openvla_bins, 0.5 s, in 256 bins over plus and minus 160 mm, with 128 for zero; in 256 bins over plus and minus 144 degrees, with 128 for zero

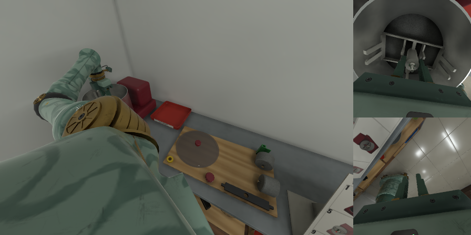R 540 483 147, 0 73 68, 52 58 -63, 22. L -388 -108 692, 0 73 68, 87 33 -36, 31. Base. Head 64 43. Camera 599, 0 -73 -68

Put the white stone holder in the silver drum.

128 128 128 128 128 128 51 127 134 132 128 128 128 1 128 128 128 128 128
